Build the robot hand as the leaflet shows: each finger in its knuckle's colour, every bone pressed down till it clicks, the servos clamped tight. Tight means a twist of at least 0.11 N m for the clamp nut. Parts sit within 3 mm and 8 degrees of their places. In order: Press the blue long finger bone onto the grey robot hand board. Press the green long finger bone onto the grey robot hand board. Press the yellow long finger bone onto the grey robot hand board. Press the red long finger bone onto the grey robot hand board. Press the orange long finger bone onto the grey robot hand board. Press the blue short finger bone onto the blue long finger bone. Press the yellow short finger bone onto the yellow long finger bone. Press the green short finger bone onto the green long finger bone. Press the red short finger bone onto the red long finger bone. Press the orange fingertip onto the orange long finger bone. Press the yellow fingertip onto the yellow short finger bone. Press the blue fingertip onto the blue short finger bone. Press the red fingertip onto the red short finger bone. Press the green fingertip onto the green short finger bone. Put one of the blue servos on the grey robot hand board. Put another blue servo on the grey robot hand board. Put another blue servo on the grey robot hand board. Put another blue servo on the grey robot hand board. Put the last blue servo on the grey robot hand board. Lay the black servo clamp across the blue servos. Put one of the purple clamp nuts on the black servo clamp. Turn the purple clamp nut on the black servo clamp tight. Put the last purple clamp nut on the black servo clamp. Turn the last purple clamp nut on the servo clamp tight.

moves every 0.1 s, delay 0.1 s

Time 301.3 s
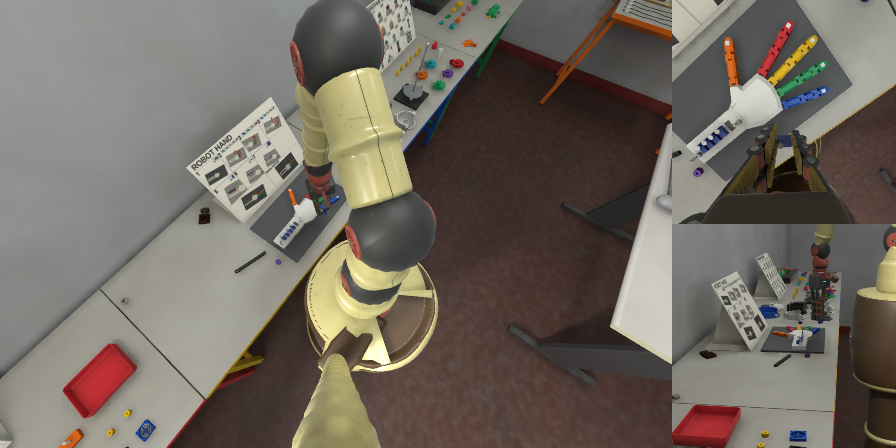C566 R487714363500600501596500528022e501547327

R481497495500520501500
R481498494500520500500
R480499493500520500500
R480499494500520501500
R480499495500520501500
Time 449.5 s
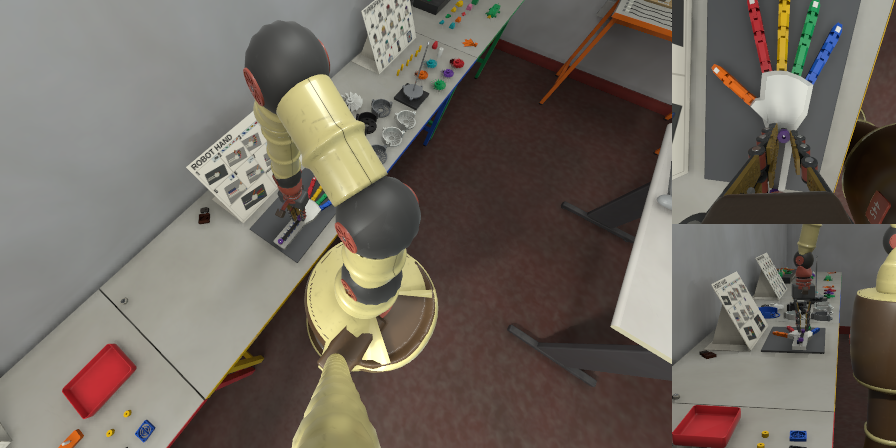C566 R465722358500600500588500452019e485554329

R501498499500541500500
R501498499500541500500
R501498499500541500500
R501498499500542500500
R501498500500542500500
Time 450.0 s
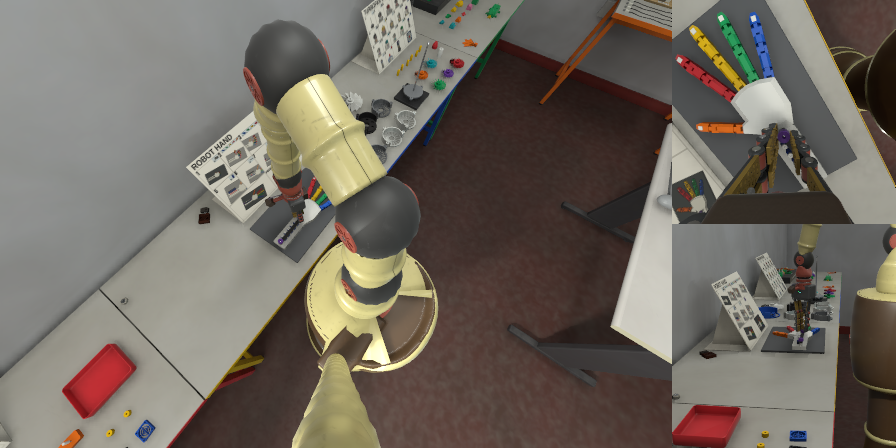C566 R465722358500600500534500406019e485554329

R501498499500542500500
R501498499500542500500
R501498500500538500500
R501498499500524500500
hold
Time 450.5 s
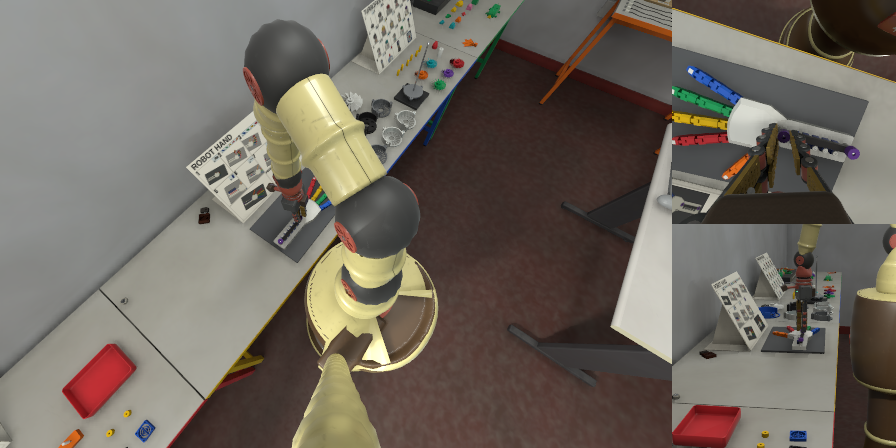C566 R465722358500600500464500407019e485554329

hold
R501499499500500500514
R501499499500500500511
hold
hold
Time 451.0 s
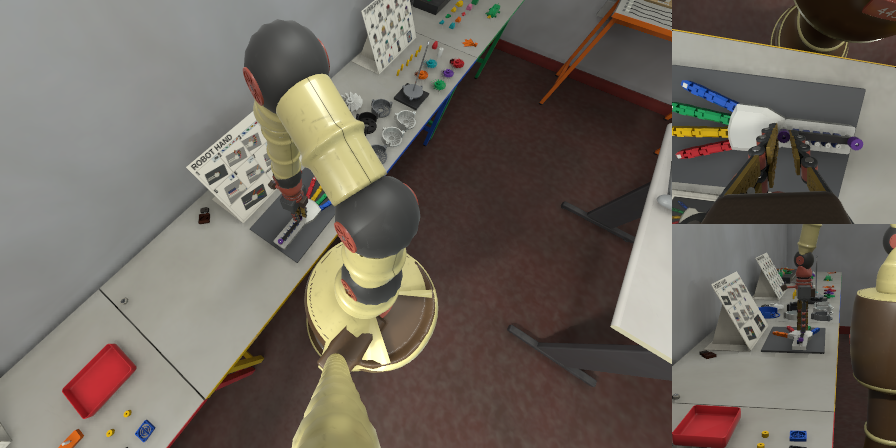C566 R465722358500600500457500410021e485554329

R500498500
hold
hold
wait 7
R501499500500497500500
R501499500500486500500
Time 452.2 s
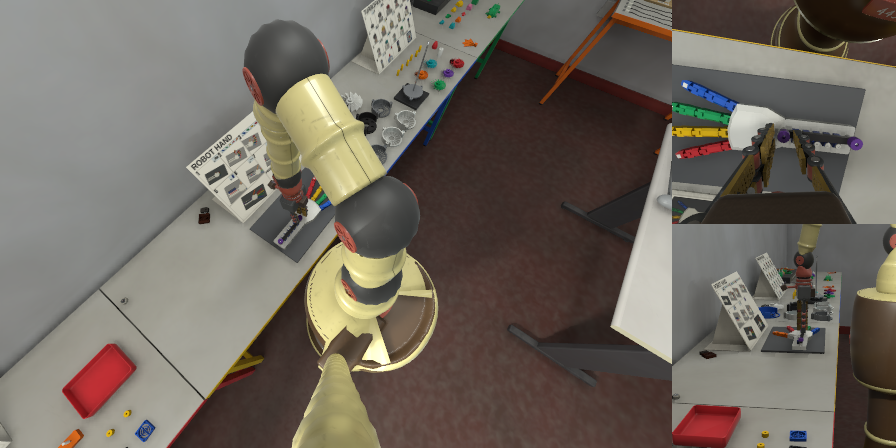C566 R465722358500600500457500410030e485554329

R501499500500474500500
R501498499500468500500
R501498499500467500500
R501498499500467500500
R501499499500467500500
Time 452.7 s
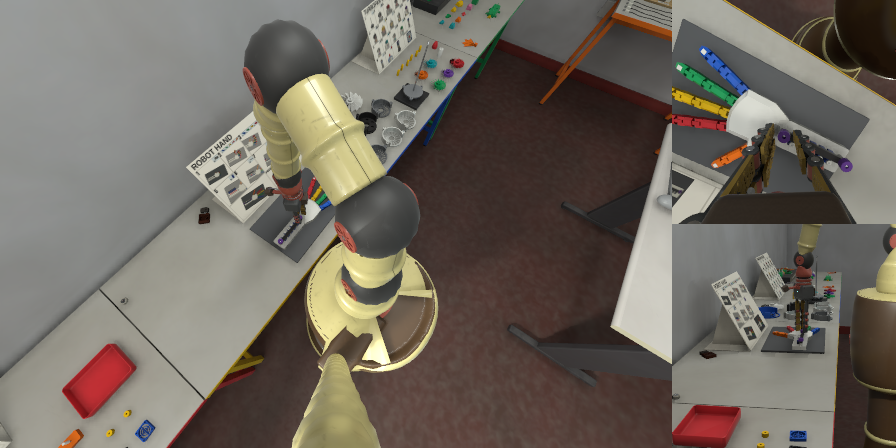C566 R465722358500600500496500400030e485554329

R500499500500467500500
R500499500500467500500
R500498500500467500500
R501498499500467500500
R501498499500467500500
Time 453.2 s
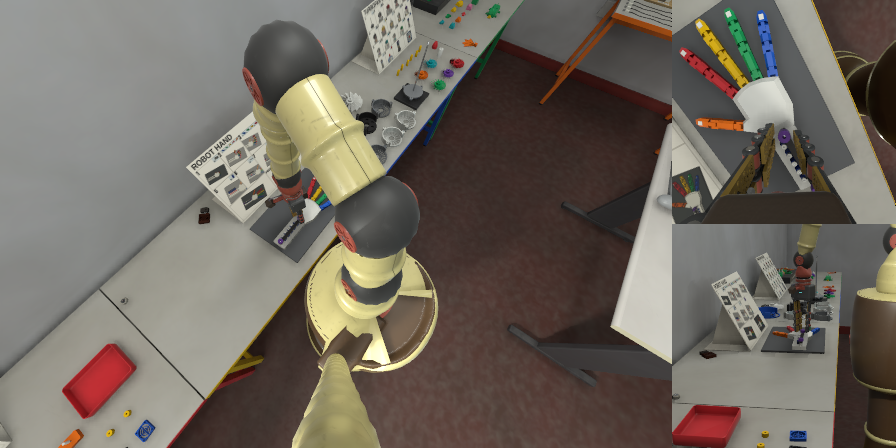C566 R465722358500600500552500414030e485554329

R501499499500466500500
R501499500500466500500
R501499500500467500500
R501499500500467500500
R501499499500467500500
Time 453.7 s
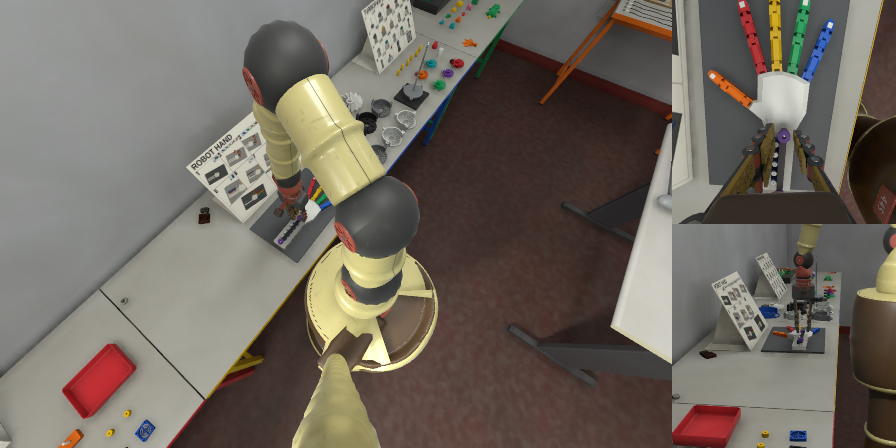C566 R465722358500600500590500457030e485554329

R501498499500467500500
R501498499500467500500
R500498500500467500500
R500499500500467500500
R500499500500467500500
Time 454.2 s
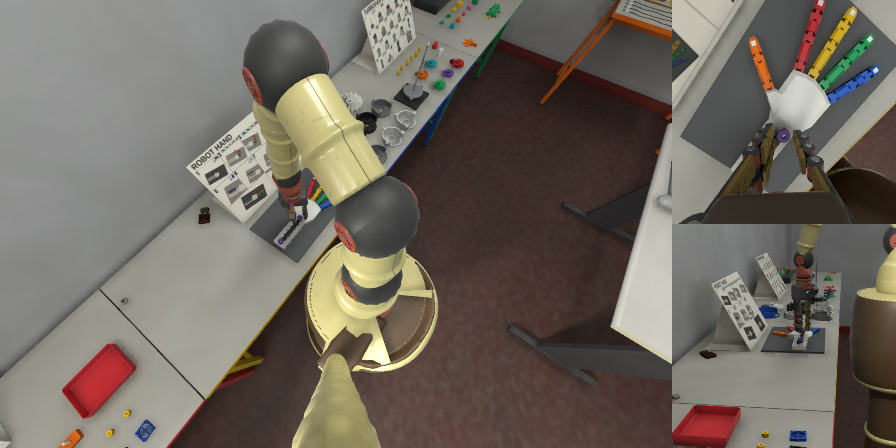C566 R465722358500600500599500514030e485554330

R501499499500467500500
R501498499500467500500
R501498500500467500500
R501499500500467500500
R501499500500467500500
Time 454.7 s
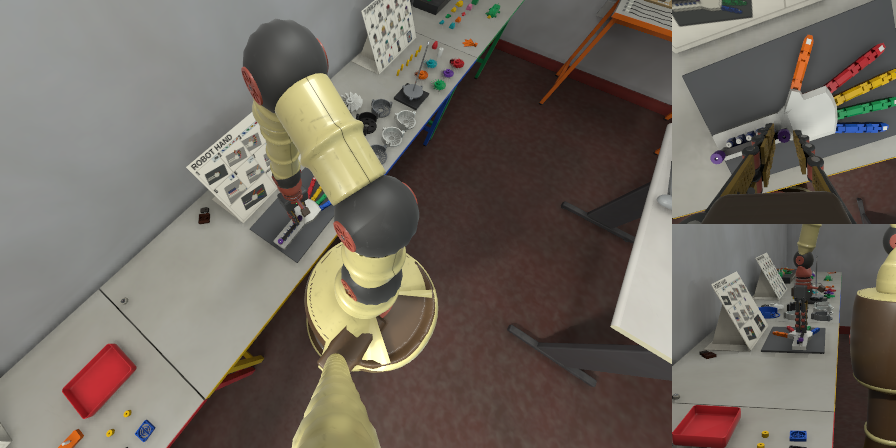C566 R465722358500600500575500566030e485554330

R501499500500469500500
R501498500500481500500
R501499499500493500500
R500498499
hold
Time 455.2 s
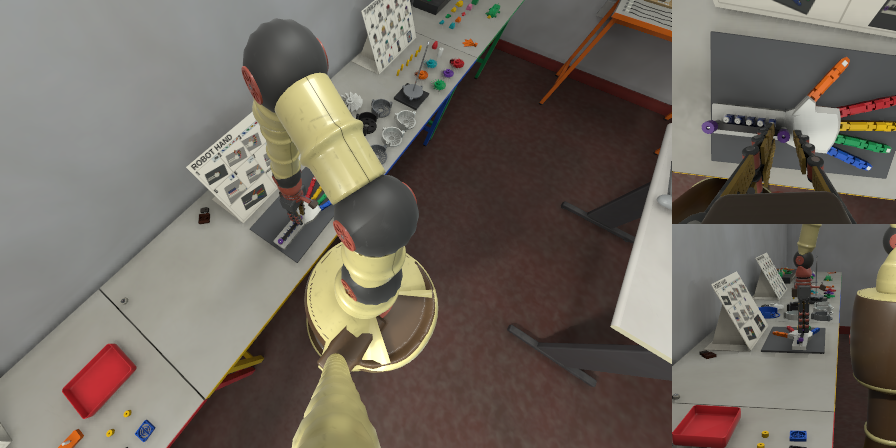C566 R465722358500600500544500590030e485554330

R500498500
hold
hold
R501499500501500500470
hold
hold
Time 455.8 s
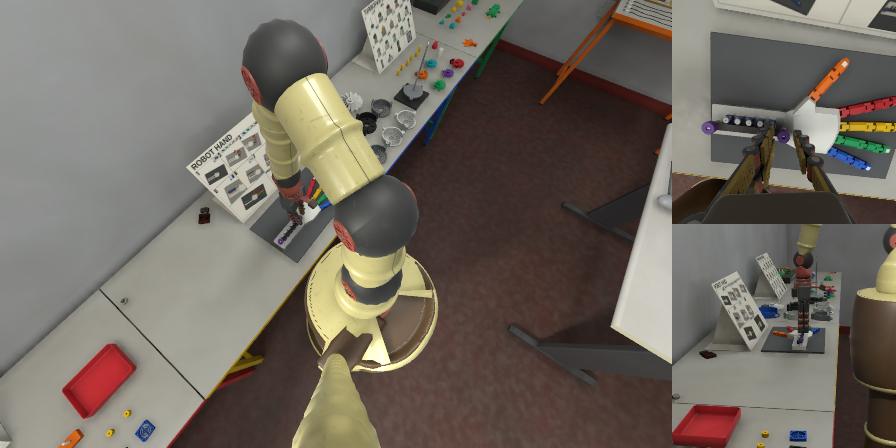C566 R465722358500600501544499590030e485554330

hold
hold
hold
hold
hold
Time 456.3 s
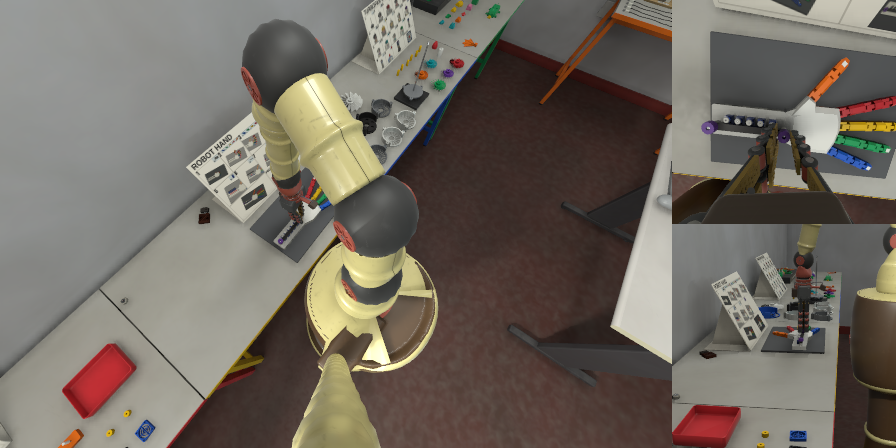C566 R465722358500600501544499590019e485554330

hold
hold
hold
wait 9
R500498499
R500498499500500500500
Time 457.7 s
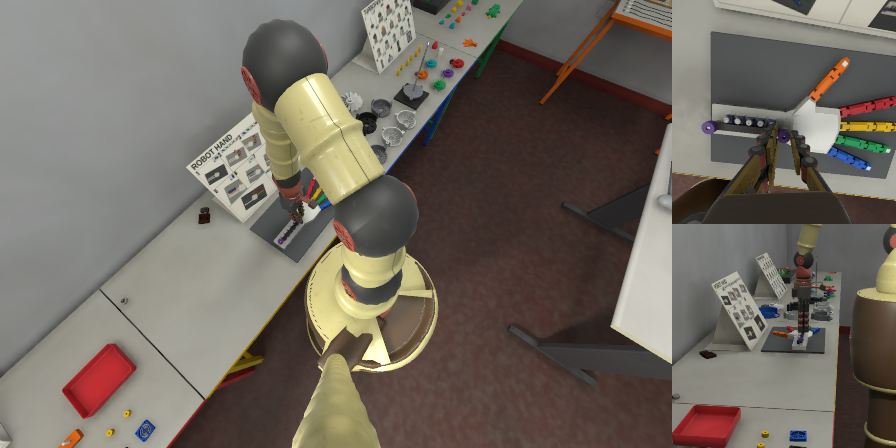C566 R465722358500600501544499590019e485554330

hold
hold
R501498499500503501500
R501498499500518501500
R500498499500533500500
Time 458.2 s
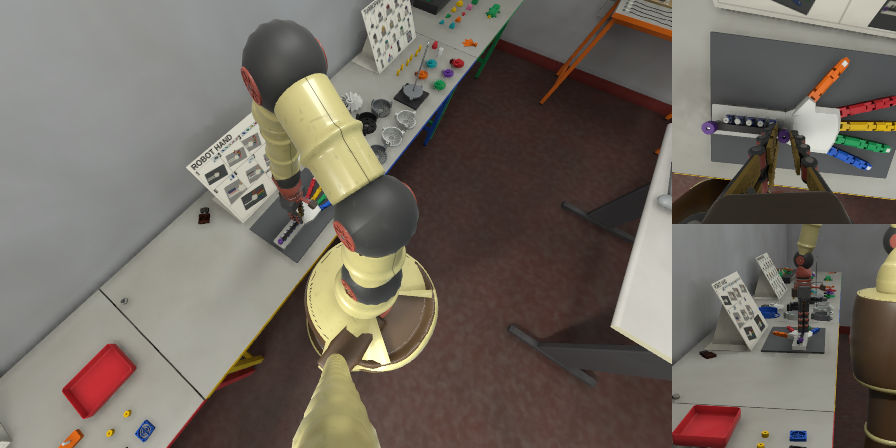C566 R465722358500600501545499589019e485554329

R500498499500541500500
R501498499500543501500
R501498499500543501500
R501498499500543500500
R501498499500543500500
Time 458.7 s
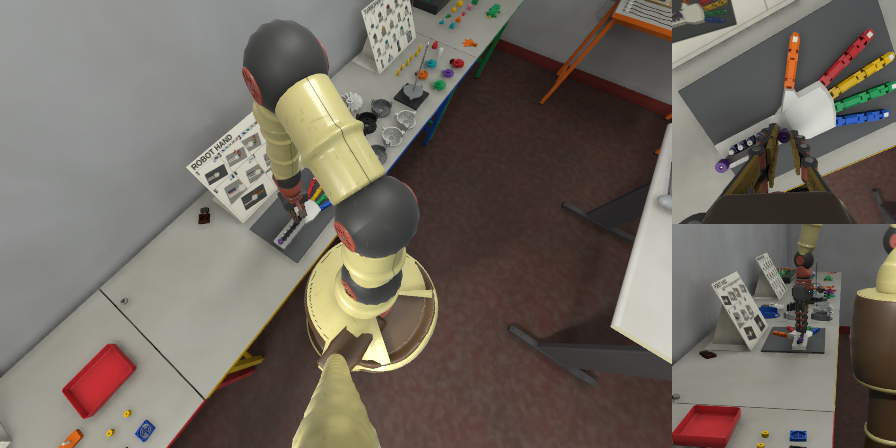C566 R465722358500600501590500543019e485554329

R501498499500543501500
R501498499500543501500
R501499499500543500500
R501499499500543500500
R501499499500543501500
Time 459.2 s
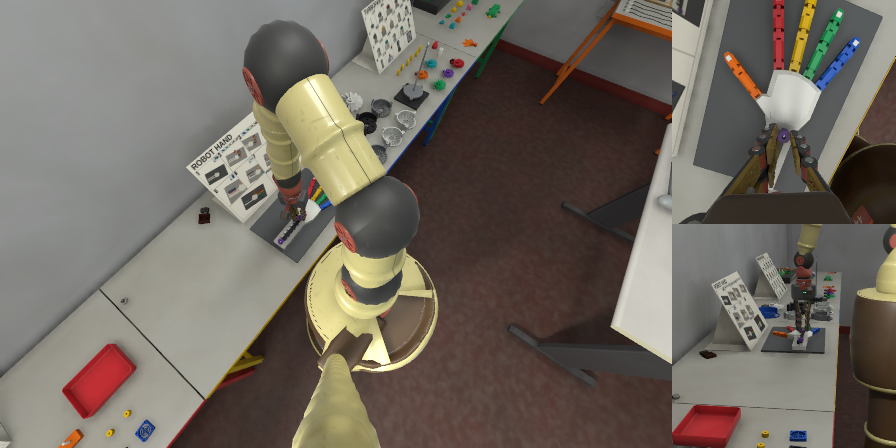C566 R465722358500600501595500470019e485554329

R501499499500543501500
R501499499500543500500
R501499499500543500500
R501499499500543500500
R501499499500543500500
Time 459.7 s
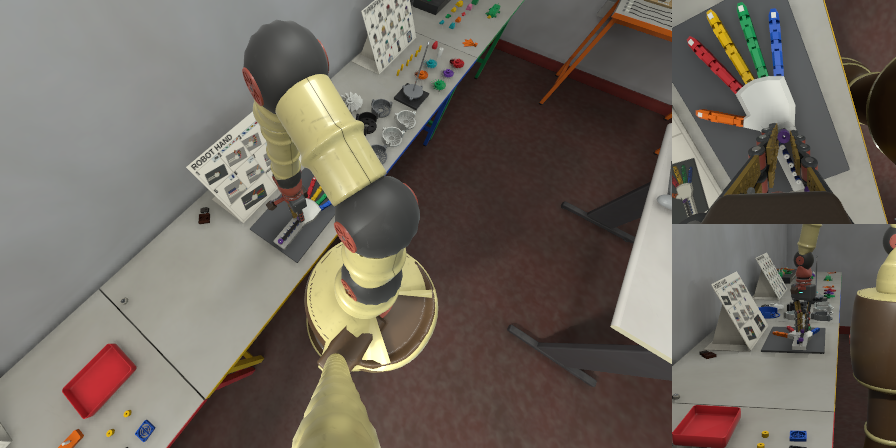C566 R465722358500600500549500413019e485554329

R501499499500542500500
R501499499500542501500
R501498499500543501500
R500498500500540500500
R500498500500525500500
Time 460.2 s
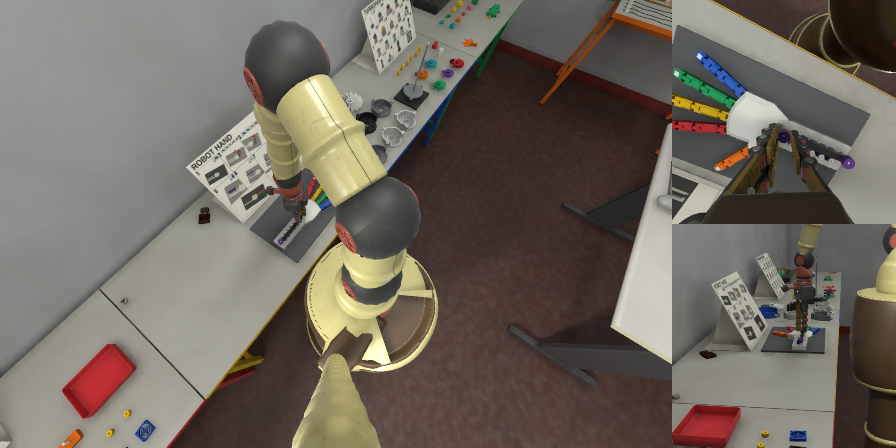C566 R465722358499600500477500403019e485554329

hold
hold
R501499499500500500515
R501499499500500500511
hold
hold
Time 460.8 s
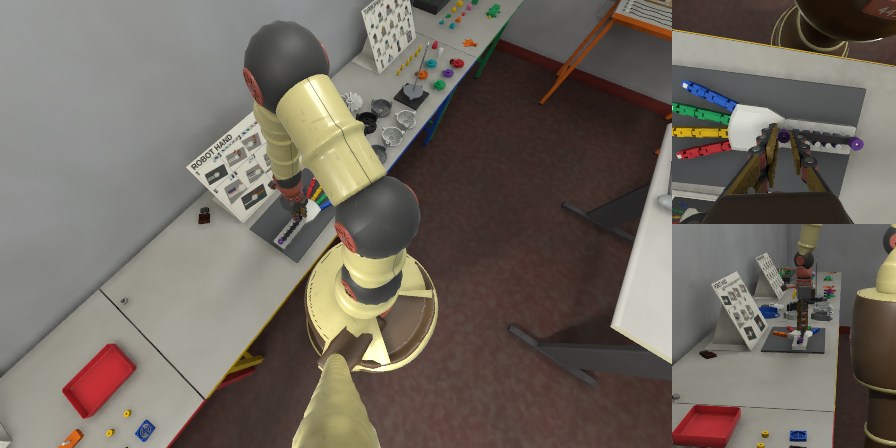C566 R465722358500600500456500410019e485554329

hold
hold
R500498500
hold
hold
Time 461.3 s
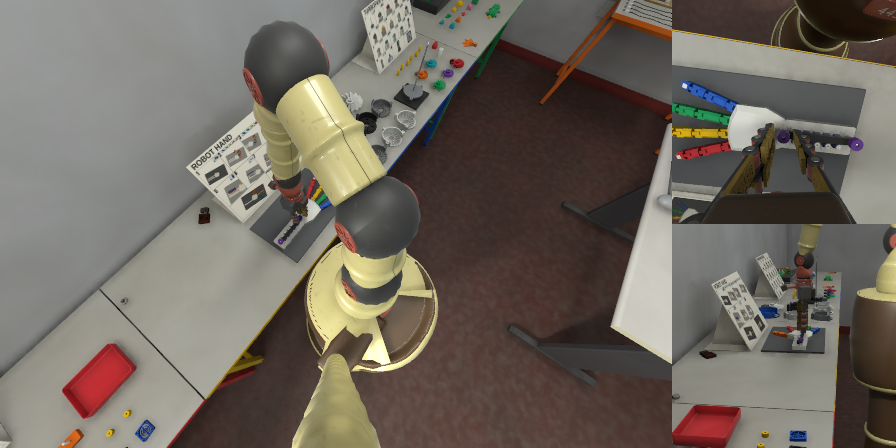C566 R465722358500600500456500410030e485554329

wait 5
R501499500500497500500
R501499500500486500500
R501499499500474500500
R501498499500468500500
R501498499500467500500
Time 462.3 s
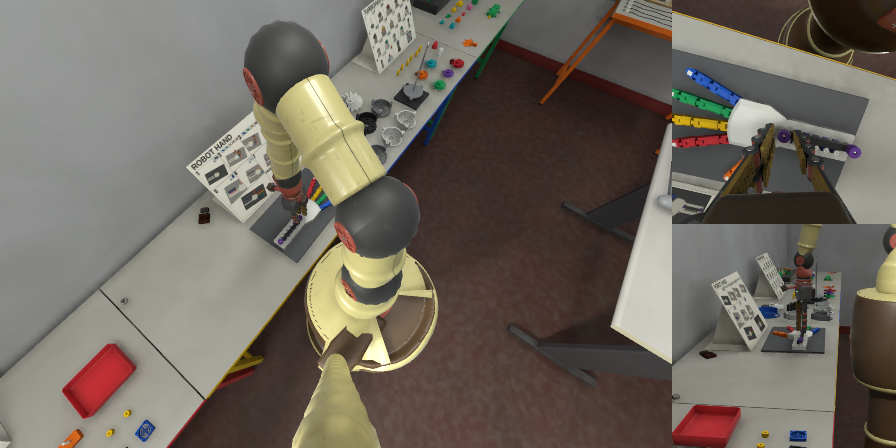C566 R465722358500600500473500404030e485554329

R501498500500467500500
R501499500500467500500
R501499500500467500500
R500499499500467500500
R500498499500466500500
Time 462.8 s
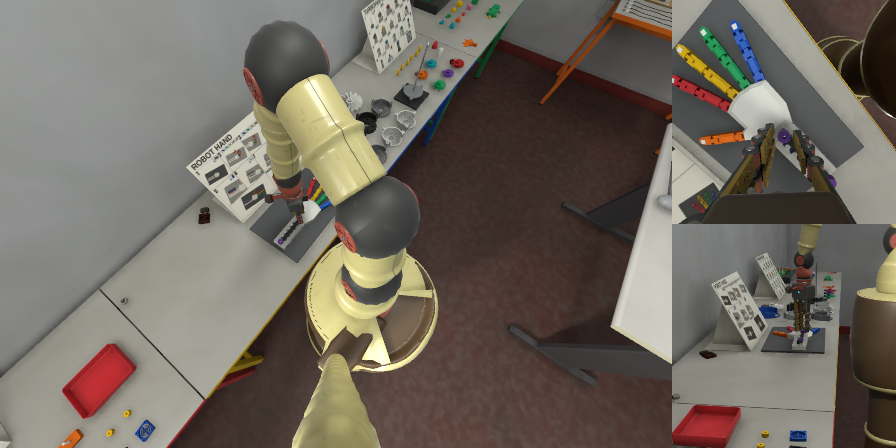C566 R465722358500600500530500405030e485554329

R501498500500466500500
R501498500500467500500
R501499500500467500500
R501499499500467500500
R501499499500467500500
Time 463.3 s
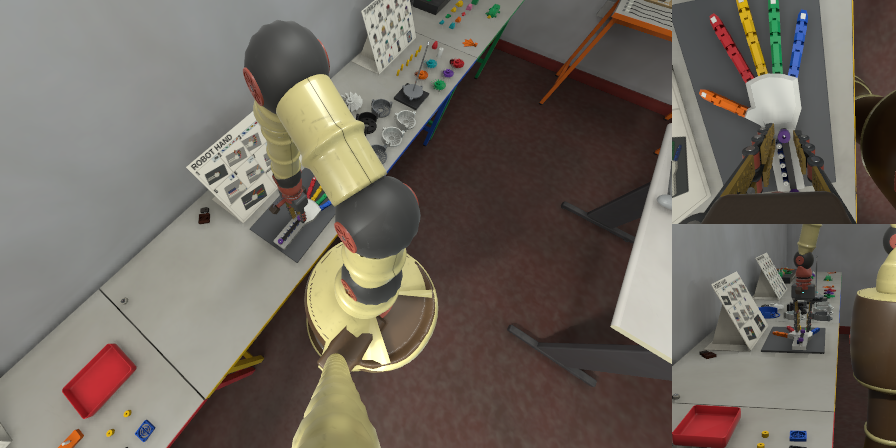C566 R465722358500600500578500437030e485554329

R501499499500467500500
R501499500500467500500
R501498500500467500500
R500498500500467500500
R500498499500467500500
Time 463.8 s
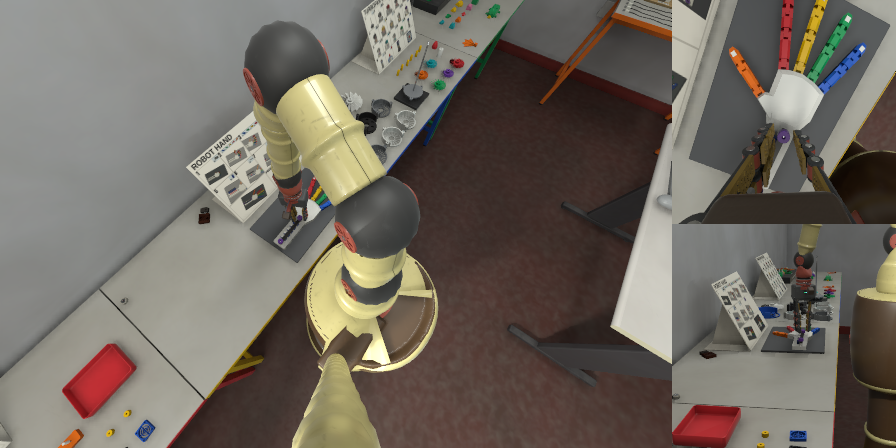C566 R465722358500600500600500490030e485554329

R500499499500467500500
R501499499500467500500
R501499500500467500500
R501499500500467500500
R501498500500467500500
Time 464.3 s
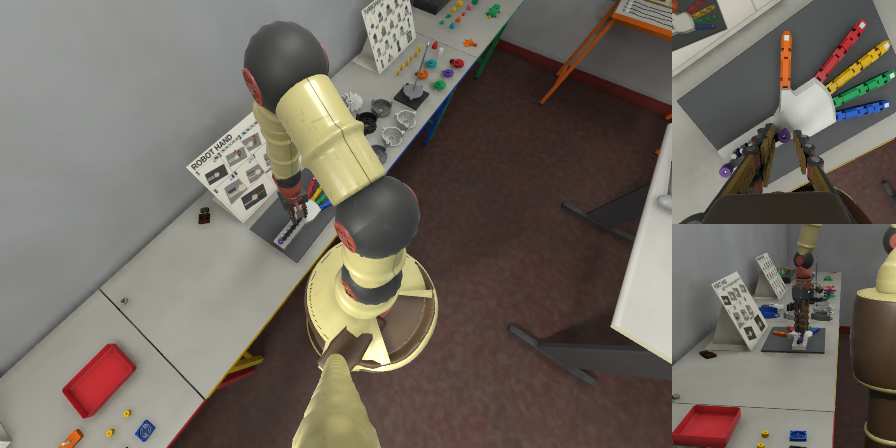C566 R465722358500600500589500546030e485554330

R501498499500467500500
R501498499500466500500
R501499499500469500500
R501499499500481500500
hold
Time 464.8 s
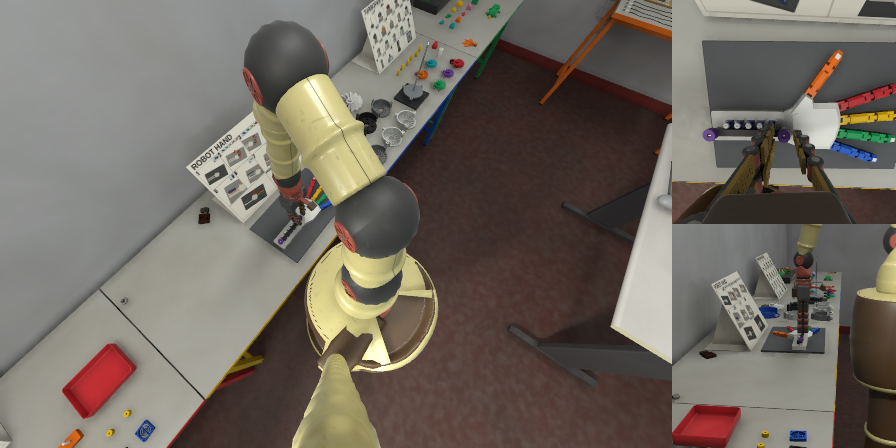C566 R465722358500600500549500587030e485554330

hold
R500498500
hold
hold
hold
